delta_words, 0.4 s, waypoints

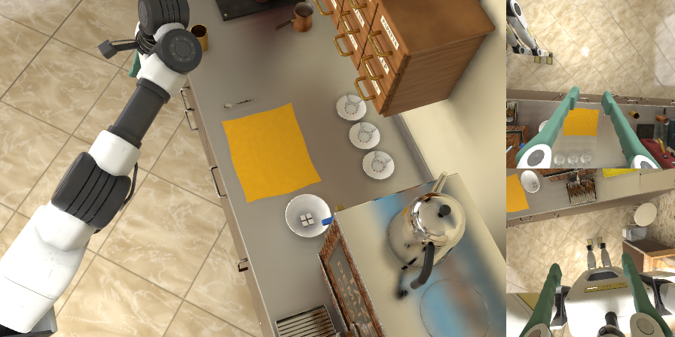R -134 882 25, 0 100 0, 31 0 -95, 124. L -249 975 646, -36 93 1, -24 -10 97, 48. Camera 1591, 0 91 41, 100 0 0

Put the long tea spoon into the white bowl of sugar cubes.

R right 0 L left 84 down 28 away 74 tipnear 6 cw 5 tipleft 33 close 20
